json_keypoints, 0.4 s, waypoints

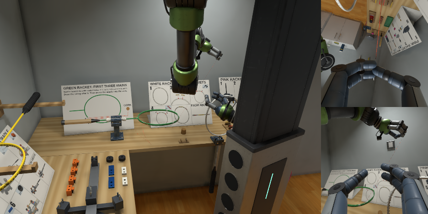R 293 -115 1112, 96 -3 29, -3 -100 0, 29, tips 0 -24 145, 12 22 146, -12 22 146. L 458 -287 1257, -25 -79 -55, 97 -23 -12, 0, tips 0 5 128, 12 -5 130, -12 -4 130. Base. Camera -555 660 1561, 79 -45 -42, -49 -87 3
{"right": {"points": [178.7, -111.6, 1076.9, 294.1, -90.7, 1112.2, 292.6, -139.5, 1112.3], "thumb": [0.0, -23.6, 145.5], "index": [11.5, 22.3, 146.4], "middle": [-11.5, 22.3, 146.4]}, "left": {"points": [488.3, -191.2, 1323.0, 467.4, -288.9, 1255.7, 448.0, -284.3, 1258.0], "thumb": [0.0, 4.6, 128.3], "index": [11.5, -4.7, 130.1], "middle": [-11.5, -4.3, 130.2]}, "base": [0.0, 0.0, 0.000]}

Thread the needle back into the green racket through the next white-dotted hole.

{"right": {"points": [178.5, -111.4, 1076.8, 293.9, -90.6, 1112.2, 292.4, -139.2, 1112.4], "thumb": [0.0, -23.6, 145.7], "index": [11.5, 22.1, 146.7], "middle": [-11.5, 22.1, 146.7]}, "left": {"points": [487.9, -198.1, 1333.7, 467.0, -295.7, 1266.4, 447.6, -291.1, 1268.7], "thumb": [0.0, 2.5, 127.2], "index": [11.5, -2.8, 128.6], "middle": [-11.5, -2.6, 128.7]}, "base": [-0.1, 0.0, 0.000]}
